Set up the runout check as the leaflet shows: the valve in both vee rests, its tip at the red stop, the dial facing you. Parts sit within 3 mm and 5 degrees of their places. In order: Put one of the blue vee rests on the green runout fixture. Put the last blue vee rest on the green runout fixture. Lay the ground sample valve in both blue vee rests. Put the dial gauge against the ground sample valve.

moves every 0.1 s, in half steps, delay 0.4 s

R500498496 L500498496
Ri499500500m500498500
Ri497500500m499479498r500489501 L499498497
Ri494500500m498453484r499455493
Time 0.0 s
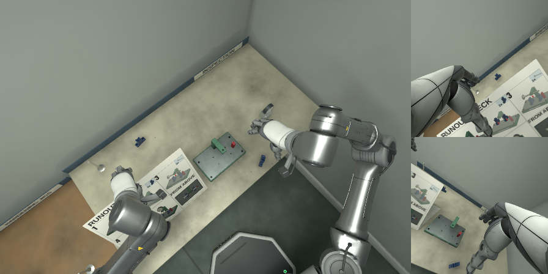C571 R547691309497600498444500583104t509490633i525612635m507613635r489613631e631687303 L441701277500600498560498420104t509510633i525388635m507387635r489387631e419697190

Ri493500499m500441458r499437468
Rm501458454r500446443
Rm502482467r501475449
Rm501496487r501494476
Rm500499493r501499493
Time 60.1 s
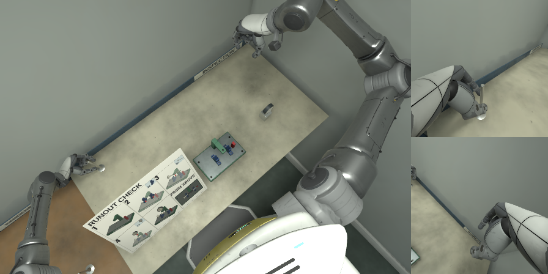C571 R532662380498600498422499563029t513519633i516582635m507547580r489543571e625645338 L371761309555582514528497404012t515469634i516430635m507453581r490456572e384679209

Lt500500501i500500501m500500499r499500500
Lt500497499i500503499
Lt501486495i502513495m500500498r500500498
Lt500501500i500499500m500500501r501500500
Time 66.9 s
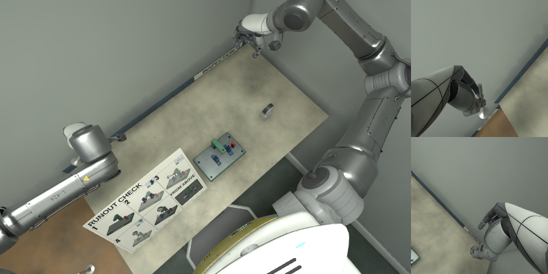C571 R532662381498600498422499563029t513519633i516582635m507547580r489543571e625645338 L399688307465589472561499421000t517458632i518441633m507451568r489454560e379626228

Lt503466481
Lt503466481i507534478
L497498496t503466481
Lt503466481
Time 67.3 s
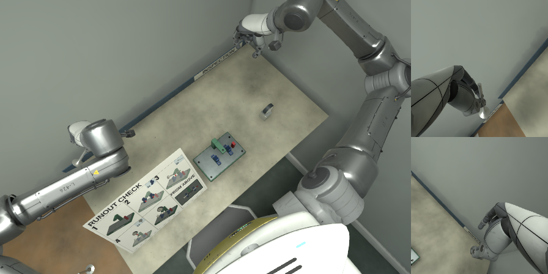C571 R533662381498600498422499563029t513519633i516582635m507547580r489543571e625645338 L403685306462586467565499424000t517458632i518441633m507451568r489454560e381625234

Lt503466482
Lt503466482
Lt503466482
L500498496t503466481
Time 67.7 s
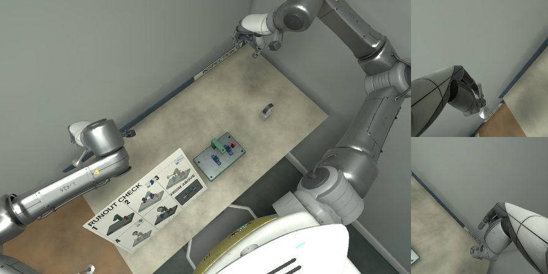C571 R532662381498600498422499563029t513519633i516582635m507547580r489543571e625645338 L402685306462586467565499424000t517458632i518441633m507451568r489454560e381625234

Lt503466481
Lt503466481
L500498496t503466482
Lt503466482
Lt503466481
Lt503466481 B499499497
Lt503466481 B496497487
L502498496t503466482 B492493472
Lt503466482 B487490458
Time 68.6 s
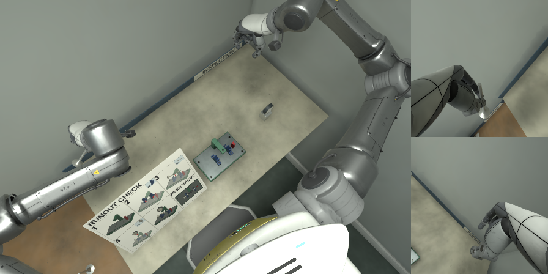C571 R532662381498600498422499563029t513519633i516582635m507547580r489543571e625645338 L402685306462586467565499424000t517458632i518441633m507451568r489454560e381625234

Lt503466481 B483487446
Lt503466481 B480485436
Lt503466481 B478484429
Lt503466482 B476484426
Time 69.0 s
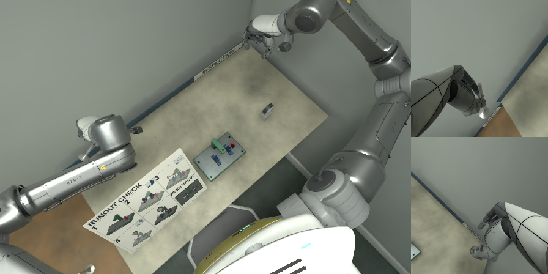C571 R552662378498600498428500570029t513519633i516582635m507547580r489543571e638644329 L416686316459586470557499418000t517458632i518441633m507451568r489454560e387625244

Lt503466482 B476483426
Lt503466482 B478484428
Lt503466481 B480485434
Lt503466481 B482487444
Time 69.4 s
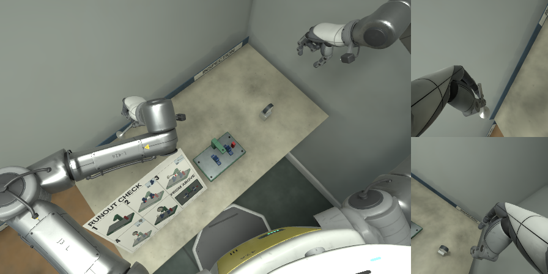C571 R599663366497600499445499583029t513519633i516582635m507547580r489543571e670645301 L452685333454586479539499408000t517458632i518441633m507451568r489454560e407625268

Lt503466482 B486489456
Lt503466482 B491493469
Lt503466482 B496497484
Lt503466481
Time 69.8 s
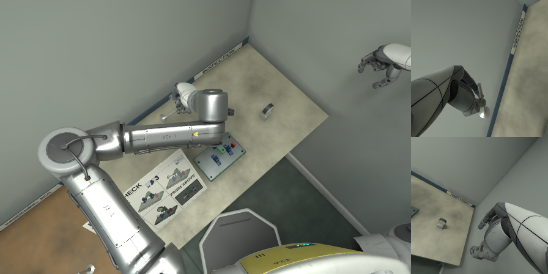C571 R632662349497600499459499591029t513519633i516582635m507547580r489543571e695645269 L482685341451586487523499403000t517458632i518441633m507451568r489454560e430625286

Lt503466481
Lt503466482
Lt503466482
Lt503466482
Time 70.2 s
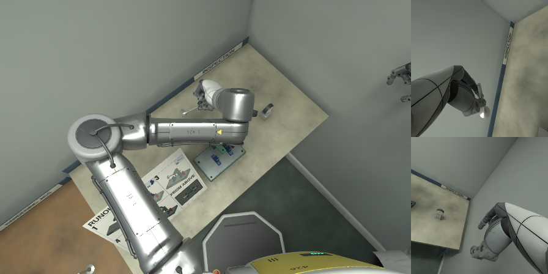C571 R642662342497600500464499593029t513519633i516582635m507547580r489543571e700645259 L492685343450586490517499402000t517458632i518441633m507451568r489454560e437625291

Lt503466481
Lt503466481
Lt503466482
Lt503466482
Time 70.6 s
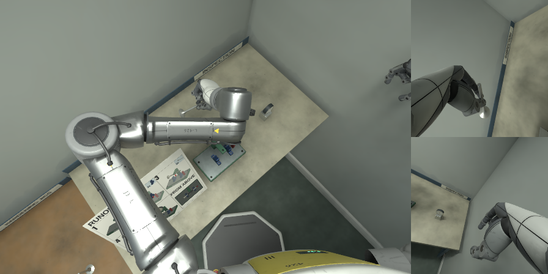C571 R642662342497600499464499593029t513519633i516582635m507547580r489543571e701645258 L492685343450586490517499402000t517458632i518441633m507451568r489454560e437625291

Lt503466482
R500500496 L500498496t503466482
R500506494e498512506 L500506496t503466482e502510502
R500520496e496526506 L500520496t503466482e502524502
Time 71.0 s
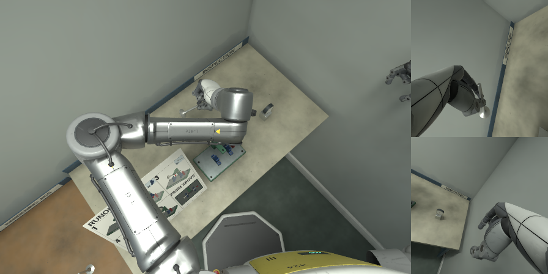C571 R642662342497600499464500593029t513519633i516582635m507547580r489543571e701645259 L492686343450586490517499402000t517458632i518441633m507451568r489454560e437625291

R498534498e496536506 L498534496t503466482e502536502
R496544498e498542504 L498544498t503466482e502544502
R496552496e498550502 L496554498t503466482e502552502
R498542496e498546504 L498544498t503466482i507534478e502546502
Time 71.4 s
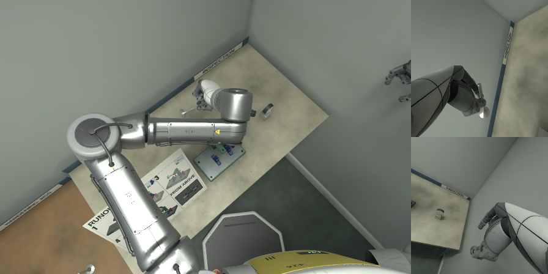C571 R642665342497600499464499593029t513519633i516582635m507547580r489543571e701647258 L492688343450586490517499402000t517458632i518441633m507451568r489454560e437628291

R500538496e498546506 L498538496t503466482e502542502
R500540496e496548506 L498538496t503466482e502542500
R498544496e496550506 L498544496t503466482e502548502
R498536496e496542506 L498536498t503466482e502542502
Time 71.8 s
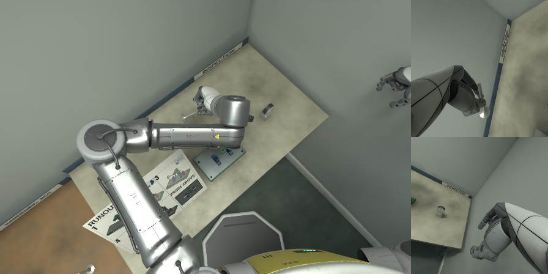C571 R642675342497600499464499593029t513519633i516582635m507547580r489543571e701656258 L492698343450586490517499402000t517458632i518441633m507451568r489454560e437637291

R498530498e498536506 L498532498t503466482e502536502
R498536496e498540506 L498536498t503466482e502540502
R498544496e498548506 L498544496t503466482e502546502
R498544496e498550506 L498544496t503466482e502548502
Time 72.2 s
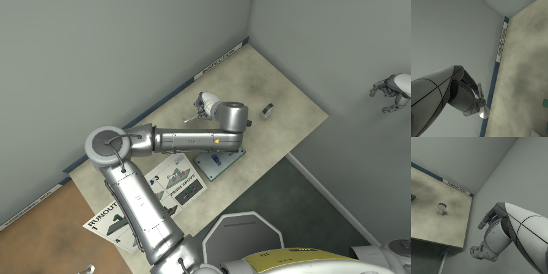C571 R642684342497600499464499593029t513519633i516582635m507547580r489543571e701665258 L492707343450586490517499402000t517458632i518441633m507451568r489454560e437646291

R500538498e496548506 L500540498t503466482e502544502
R500530498e496540506 L500530498t503466482e502536502
R498518496e497528508 L498518496t503466482e502526500
Lt503466482
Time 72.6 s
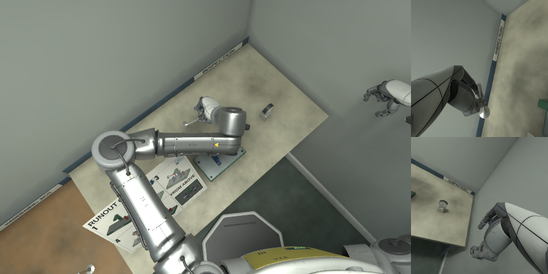C571 R642693342497600499464499593029t513519633i516582635m507547580r489543571e701674258 L492716343450586490517499402000t517458632i518441633m507451568r489454560e437655291

Lt503466482
Lt503466482
Lt503466482
Lt503466482
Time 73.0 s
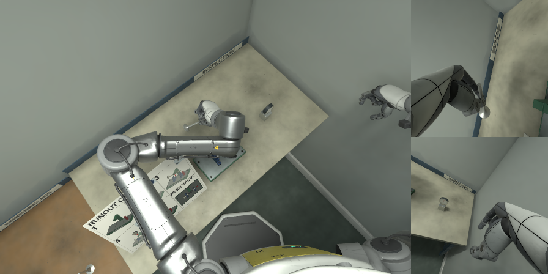C571 R642697342497600499464499593029t513519633i516582635m507547580r489543571e701680259 L492720343450586490517499402000t517458632i518441633m507451568r489454560e437660291

L502500496t503466482
L507502489498496504500t503466482e515492511
L517504483496492506500t503466482e534482522
L529504478495490510500t503466482e550474531
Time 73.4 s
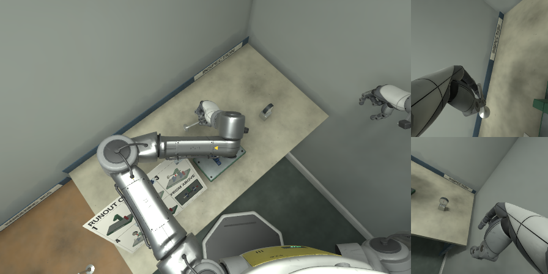C571 R642697342497600499464499593029t513519633i516582635m507547580r489543571e701680259 L492721343450586490517499402000t517458632i518441633m507451568r489454560e437660291

L534506474493488513500t503466482e563470534
L536508473493486513500t503466482e569468533
L536508473493486513500t503466482e572468531
L536508471493486513500t503466482e576470529
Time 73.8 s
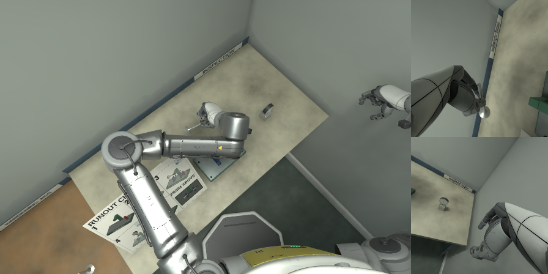C571 R642697342497600499464499593029t513519633i516582635m507547580r489543571e701679258 L496722339446583485523497403000t517458632i518441633m507451568r489454560e443657295

L536508469493486513500t503466482e578472527
L538506469493486513500t503466482e580472522
L538506469493486513500t503466482e583472518
L538508469491486513500t503466482e585476514
